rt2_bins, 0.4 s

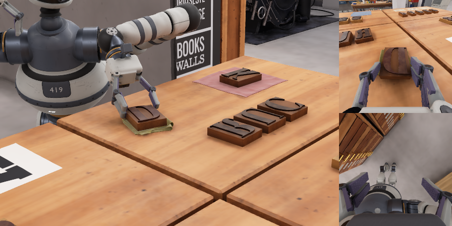R 280 -115 150, 0 0 -100, 0 -100 0, 120. L 563 299 35, 79 35 -51, 40 -92 0, 73. Camera 1858 372 529, -93 0 -37, 1 100 -2

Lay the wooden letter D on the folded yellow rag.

0 128 128 128 128 128 128 0 128 128 127 128 127 128 65
